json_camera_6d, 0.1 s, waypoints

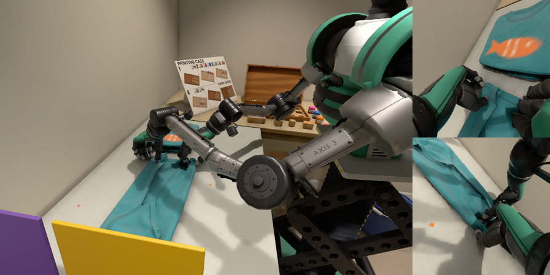R -45 89 733, -12 88 45, -98 -3 -21, 14, tips 16 36 121, 21 64 124, 4 68 124, -13 65 122, -27 67 109. L -187 71 749, -5 88 47, 71 36 -61, 25, tips 15 -28 123, 21 -66 125, 4 -69 125, -12 -68 121, -27 -69 109. Base. Camera 438, 5 -88 -47
{"right": {"position": [-0.045, 0.089, 0.733], "rotation": [0.174, 0.466, -0.867, -0.977, -0.026, -0.210], "gripper": 0.014, "thumb": [0.016, 0.036, 0.121], "index": [0.021, 0.064, 0.124], "middle": [0.004, 0.068, 0.124], "ring": [-0.013, 0.065, 0.122], "little": [-0.027, 0.067, 0.109]}, "left": {"position": [-0.187, 0.071, 0.749], "rotation": [0.707, -0.299, 0.641, 0.705, 0.362, -0.609], "gripper": 0.025, "thumb": [0.015, -0.028, 0.123], "index": [0.021, -0.066, 0.125], "middle": [0.004, -0.069, 0.125], "ring": [-0.012, -0.068, 0.121], "little": [-0.027, -0.069, 0.109]}, "base": [0.000, 0.000, 0.000]}

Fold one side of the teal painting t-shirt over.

{"right": {"position": [-0.045, 0.092, 0.735], "rotation": [0.173, 0.465, -0.868, -0.979, -0.018, -0.204], "gripper": 0.000, "thumb": [0.017, 0.045, 0.119], "index": [0.021, 0.056, 0.122], "middle": [0.004, 0.062, 0.123], "ring": [-0.013, 0.061, 0.122], "little": [-0.028, 0.063, 0.109]}, "left": {"position": [-0.189, 0.074, 0.750], "rotation": [0.707, -0.300, 0.641, 0.706, 0.364, -0.608], "gripper": 0.000, "thumb": [0.018, -0.051, 0.116], "index": [0.020, -0.054, 0.122], "middle": [0.004, -0.061, 0.123], "ring": [-0.012, -0.062, 0.121], "little": [-0.028, -0.064, 0.109]}, "base": [0.000, 0.000, 0.000]}
